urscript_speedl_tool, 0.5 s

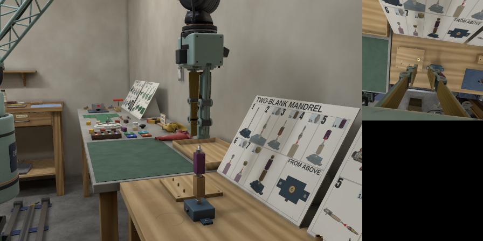R 49 149 827, 1 100 -1, 33 -1 -94, 38. Camera 346, 0 15 99, 100 0 0

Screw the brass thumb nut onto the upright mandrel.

speedl(in_tool([0.018, -0.045, 0.108, 0.00, 0.00, 0.00]), a=5)
rq_move(199)
